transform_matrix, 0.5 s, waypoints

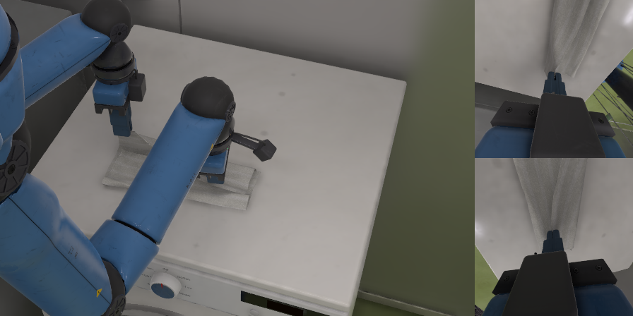R 524 -279 890, 23 4 -97, 96 17 24, 0. L 540 -104 936, 0 0 -100, -99 -17 0, 2. Camera -246 -562 1820, 65 21 -73, 31 -95 1
right matrix: -0.173 0.957 0.232 0.524 0.985 0.168 0.042 -0.279 0.001 0.236 -0.972 0.890; gripper: 0.000
left matrix: 0.171 -0.985 -0.002 0.540 -0.985 -0.171 0.002 -0.104 -0.002 0.002 -1.000 0.936; gripper: 0.002

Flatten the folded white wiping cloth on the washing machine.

right matrix: -0.173 0.984 0.035 0.492 0.985 0.173 0.005 -0.262 -0.001 0.035 -0.999 0.887; gripper: 0.005
left matrix: 0.171 -0.985 -0.002 0.540 -0.985 -0.171 0.002 -0.103 -0.002 0.001 -1.000 0.936; gripper: 0.004
